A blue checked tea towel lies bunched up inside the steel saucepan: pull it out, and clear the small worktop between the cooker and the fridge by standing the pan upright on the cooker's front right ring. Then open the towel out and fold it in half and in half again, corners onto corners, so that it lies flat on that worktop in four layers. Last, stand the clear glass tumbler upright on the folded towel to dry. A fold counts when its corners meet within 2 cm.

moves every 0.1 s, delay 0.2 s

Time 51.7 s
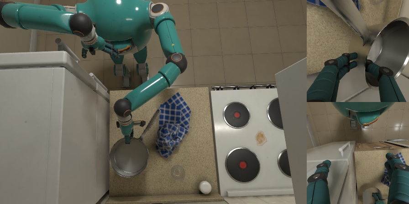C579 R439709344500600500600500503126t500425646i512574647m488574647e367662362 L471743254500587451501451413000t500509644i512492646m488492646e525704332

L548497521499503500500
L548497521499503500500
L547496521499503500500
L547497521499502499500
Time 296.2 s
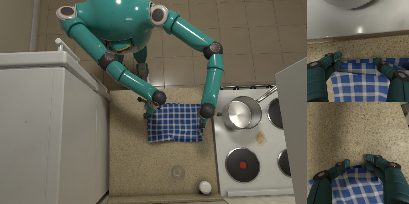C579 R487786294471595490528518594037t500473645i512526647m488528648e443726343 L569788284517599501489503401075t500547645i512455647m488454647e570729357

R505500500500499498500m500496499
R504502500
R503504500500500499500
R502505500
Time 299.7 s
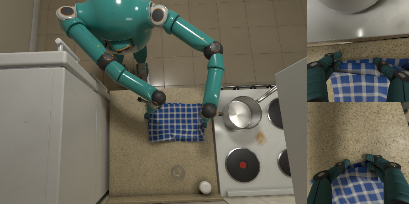C579 R488785293474596491529517594038t500473645i512526647m488530648e443726343 L571788284517599501490503401076t500547645i512455647m488453647e570729358

R491490501500500506500 L502506500t500494500i500505500m500504500
R496485501 Lt500493500i500506500m500505500
R502482500499499500500m500499500
R511482500499497496500 Lm500506500
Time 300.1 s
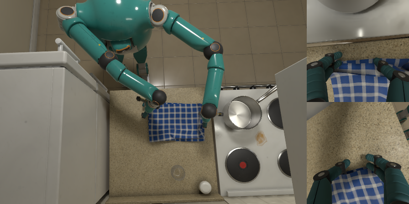C579 R483782294465593490527520594036t500473645i512526647m488527647e443724343 L571788284517599501490503401073t500545645i512456647m488453646e570729357

R519484498499495491500
R522488497500495489500
R520493498500495491500 Lt500499500
R515497499499496494500
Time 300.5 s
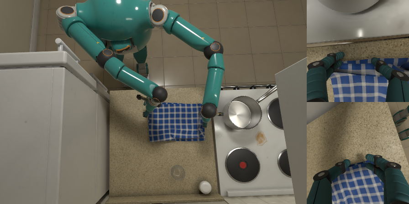C579 R489773294474596487524519595036t500473645i512526647m488526646e443718343 L571788284517599501489503401066t500541645i512460647m488455646e571729358

R507499499499498497500
Lm500504501
hold
hold
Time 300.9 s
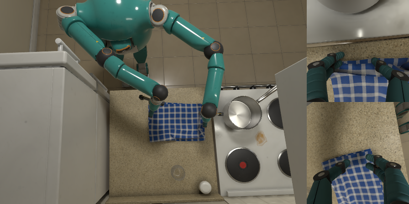C579 R494771293482597485521519596036t500473645i512526647m488526646e443717343 L571788284517599501489503401066t500541645i512460647m488455646e571729358

Lt500500501
Lt500501500
R501501499
hold
R501501499
R501501499
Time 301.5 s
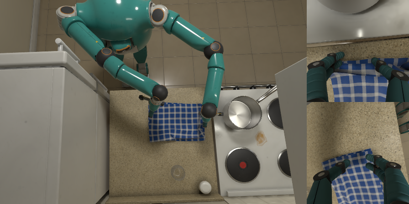C579 R494771293482597485521518596036t500473645i512526647m488526646e443717343 L571788284517599501489503401066t500541645i512460647m488455646e571729358

hold
R501502499
R504509499501501498500
R506517499502501496500
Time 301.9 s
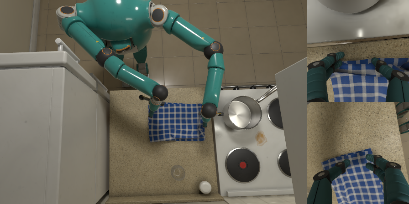C579 R494772293482597485521518596036t500473645i512526647m488526646e443718344 L571788284517599501489503401067t500541645i512460647m488455646e571729358

R506520499502501496500
R504520499
R502517501500500501500
R499514502500500503500
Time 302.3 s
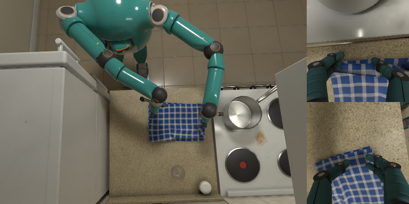C579 R496780293486598488523515596036t500473645i512526647m488526646e443722343 L571788284517599501489503401067t500541645i512460647m488455646e571729358

R497510503500500504500
R495507503500500505500
R494506504500500506500
R494504505500501506500
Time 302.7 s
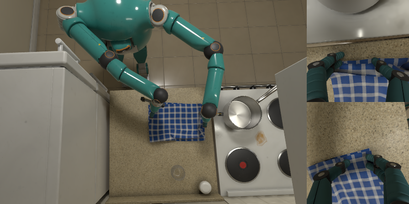C579 R495784294482598488522516596036t500473645i512526647m488526646e444724344 L571788284517599501489503401067t500541645i512460647m488455646e571729358

R494503505499501507500
R494502505499500507500
R494502505500500506500
R494502504500500505500
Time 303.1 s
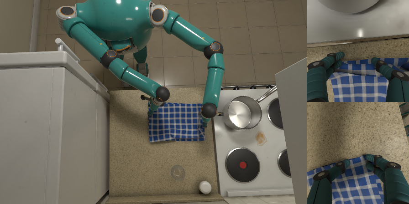C579 R492785297472595487521519596036t500473645i512526647m488526646e446726345 L571788284517599501489503401067t500541645i512460647m488455646e571729358

R497503503500500503500
R498502501500500502500
hold
hold
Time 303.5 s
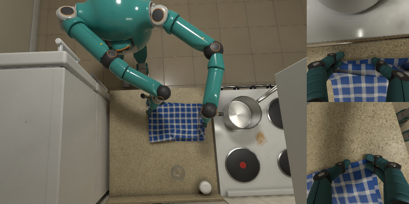C579 R490786298467593487520521596036t500473645i512526647m488526646e446726345 L571788284517599501489503401067t500541645i512460647m488455646e571729358

R501498499
R501495499
R501491500
R501488499
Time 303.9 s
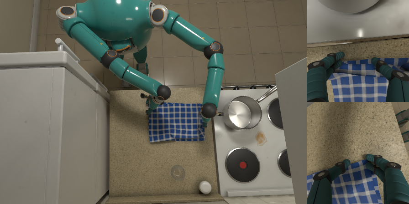C579 R489785298466593487520521596036t500473645i512526647m488526646e446726345 L571788284517599501489503401067t500541645i512460647m488455646e571729358

R504484495501500496500
R507480492501500492500
R510478487500500489500
R514480485500499486500
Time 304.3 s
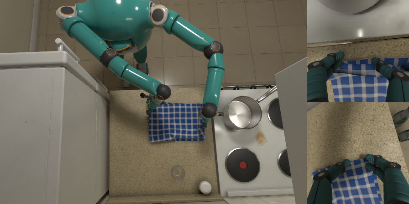C579 R491779297470595487521519596036t500473645i512526647m488526646e446723346 L571788284517599501489503401067t500541645i512460647m488455646e571729358

R515487487501499486500
R513494489501499488500
R508499494500500493500 Lt500499500
R503500497500500497500
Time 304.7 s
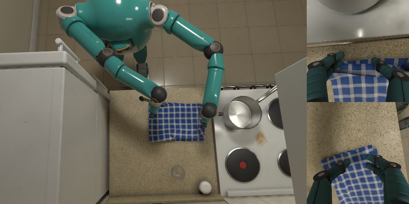C579 R496772292489599488523514596036t500473645i512526647m488526646e444719344 L571788284517599501489503401067t500542645i512460647m488455646e571729358

hold
hold
R498507506500500505500 L502505500501500500500
R495514513499501511500 L501504499502500500500
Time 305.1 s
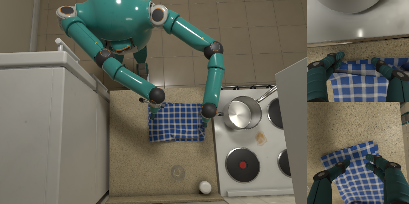C579 R498771291494599488524513596036t500473645i512526647m488526646e442718342 L571788284517599501489503401067t500541645i512460647m488455646e571729358

R494517516499501513500 L501503499503500500500
R493516516499501513500 L501503500504500500500
R493516514500501511500 L501503500504500500500
R495516510500501508500 L501503500504500499500
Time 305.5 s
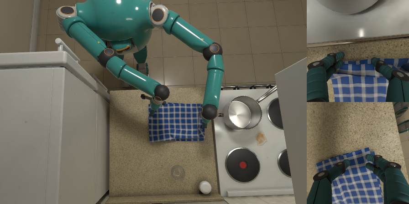C579 R495777296479597487522518596036t500473645i512526647m488526646e444720344 L571788284516599504489506401064t500541645i512460647m488457647e569729356

R497514506500500505500 L501503500504500499500m500501500
R498513504500500503500 L501503501504500500500
R499511501500500502500
R500510500 L501504501
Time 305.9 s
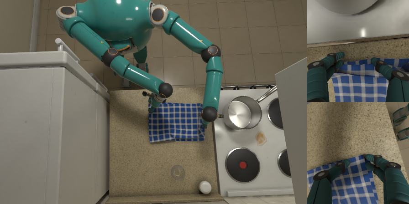C579 R493783301468594487521520596036t500473645i512526647m488526646e447724347 L571787284517598508489510401064t500540645i512460647m488458647e567730354

R500506500
R500503499
hold
hold
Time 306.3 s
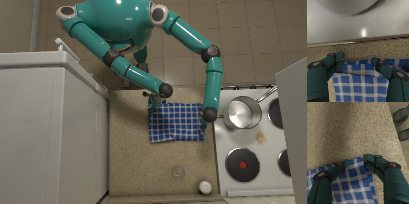C579 R492786301467594487521521596036t500473645i512526647m488526646e448727347 L571787284516598509489511401064t500541645i512460647m488459647e567730353

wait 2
R501502500
R500502500
R499502499500500501500m500501501
R498501497m500502501
R497502498500500501500
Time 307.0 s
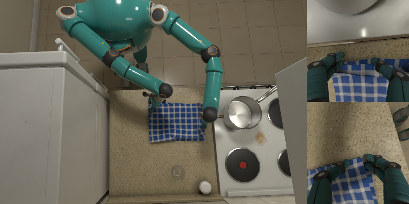C579 R492787301467594487520521596035t500473645i512526647m488525646e448727347 L571787284516598509489510401064t500541645i512460647m488459647e567730353

R496502497500500502500
R496502497m500503501
R497502498
R496501497500500502500
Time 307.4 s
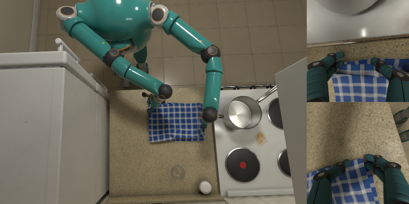C579 R491787300466593487520521596035t500473645i512526647m488525646e448728348 L571787284516598509489511401064t500541645i512460647m488459647e567730353

R497501498
R499502499
hold
Rm500503501
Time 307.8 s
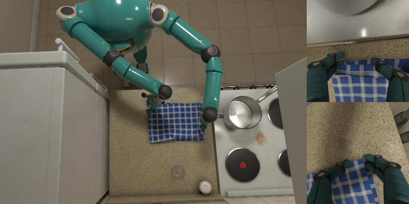C579 R490786300464593487520521596036t500473645i512526647m488526646e448728348 L571787284516598509489510401064t500541645i512460647m488459647e567730353

hold
Rm500503502 L501504501501499500500
L501506501500498500500
L500506501498498499500
L500506502498498499500i500501500
R499502499 L501506502498498500500
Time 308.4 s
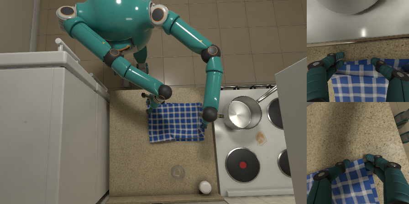C579 R490786300464593487520521596036t500473645i512526647m488526647e448728348 L571787284516598508490509401064t500540645i512460647m488459647e567730354

L501506501498499500500
Rm500504501 L501506501499500500500m500501500
R500502499 L501505501500500500500
hold
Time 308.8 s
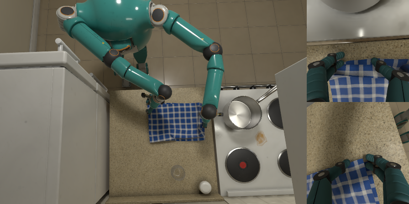C579 R490786300464593487520521596036t500473645i512526647m488526647e448728347 L571788284517599502492504400063t500540645i512461647m488459647e570729357

L502505500500501499500t500499500
L502505500500503499500
L503505501501503500500
L503505501501503500500
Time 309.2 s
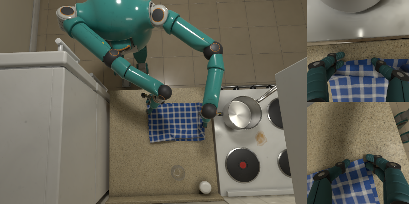C579 R490786299464593487520521596036t500473645i512526647m488526647e448728347 L571788284517599502491503400063t500540645i512461647m488459646e570729357

L503505501500504500500
Rm500503500 L503505501500504500500
L502505500501503500500
L502505500501503500500
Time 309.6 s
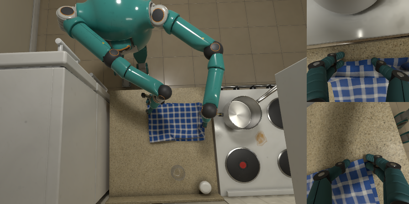C579 R490786299464593487520521596036t500473645i512526647m488526647e448728347 L572788284517599501486503401063t500541645i512461647m488459646e571729358

hold
hold
L501497501
L499488501t500501501i500499500m500499501
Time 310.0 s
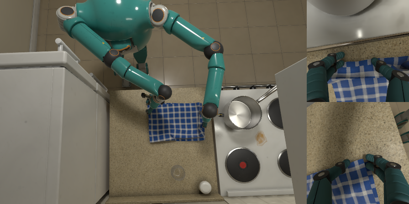C579 R489786299464592487520521596036t500473645i512526647m488526646e448728347 L572788284516599500483503402063t500540645i512461647m488459646e571729358

L495482500499498501500t500505501i500495500m500496500
Rm500502501 L489484501499495503500t500508501i500492500m500493500
L481489502499491505500t500507500i500492500
R500502500 L475493503499487508500
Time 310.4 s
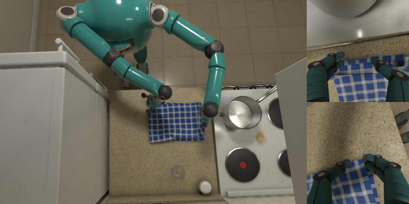C579 R490786299464592487520521596036t500473645i512526647m488527646e448728347 L571783284516599500484503401066t500542646i512460647m488458647e571728358

Rm500502501 L473498503499486510500
L474503502500487510500
L478507500500489510500
L482511499500492510500
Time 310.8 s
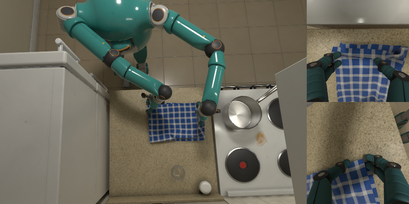C579 R490786299464592487520521596036t500473645i512526647m488526646e448728347 L560780286503600500503500400079t500549646i512452647m488453647e571727359

L489512499500496506500
L496512499500498502500
L502512500
L506510500500500499500
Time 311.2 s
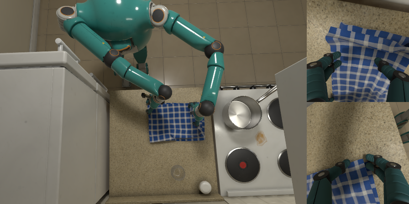C579 R490786299464592487520521596036t500473645i512526647m488526646e448728347 L553784285492600500513501401079t500549646i512452647m488453647e571729359

Rm500501501 L509505500500500498500
L512502501500500497500
L514502501500501497500i500501500
L515502500500501497500
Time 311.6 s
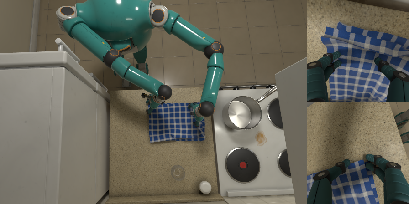C579 R490786299464592487520521596036t500473645i512526647m488526646e448728347 L555787285493600500514501401080t500549646i512451647m488452647e572731359

L514502500500500497500
L513502500500500497500
Rm500502501 L509502500
hold
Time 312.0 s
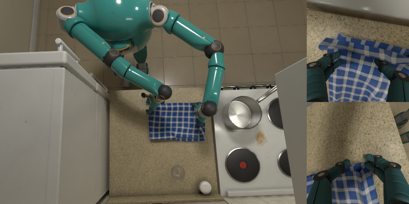C579 R490786299464592487520521596036t500473645i512526647m488526646e448728347 L560787286497600500514501401079t500549646i512452647m488452647e572730359

hold
Rm500502502 Lt500501500
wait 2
Rm500503501 Lt500501499
R500502499
Li500501499m500500499
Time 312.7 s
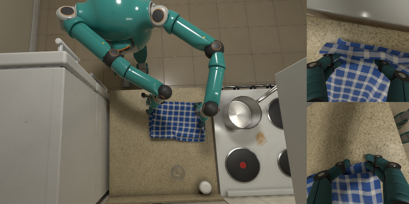C579 R490786300464593487520521596036t500473645i512526647m488525647e448728347 L562787286499600501514501401080t500549646i512452647m488452647e572730359

R500501499
Lt500500501i500501500
Rm500503500 L501501500
R500502500 Lt500499501m500501501
hold
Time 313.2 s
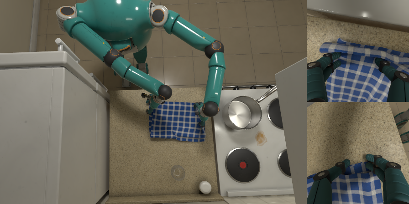C579 R490786299464592487520521596036t500473645i512526647m488526647e448728348 L562788286499600501514501401081t500550645i512452646m488452646e572730359

hold
hold
hold
Lt500500499
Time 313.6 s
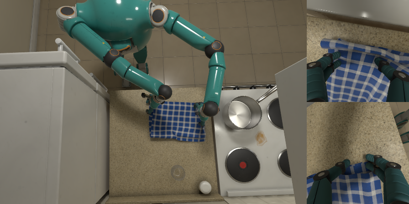C579 R490786299464592487520521596036t500473645i512526647m488526647e448728347 L562787286499600500514501401080t500549646i512452646m488452646e572730360

hold
L501497500t500493499i500508500m500508500
L499489500t500488500i500513500m500512500
L497481499i500512500m500512500
L494478498500501501500t500489500i500512500m500512500
L489478497500504503500t500489500i500512500m500512500
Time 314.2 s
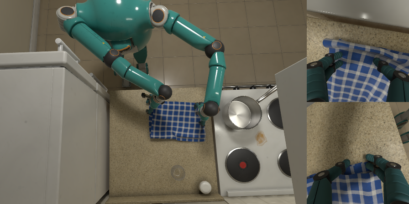C579 R490786299464592487520521596036t500473645i512526647m488526646e448728347 L562785286499600500514501401067t500543645i512459646m488458647e572729360

L478477496499510506500t500489500i500512500m500512500
L471478494498514508500t500496500i500503500m500503500
L467482492498515509500t500484496i500512497m500512497
L467488492497514510500t500498500i500501500m500501500
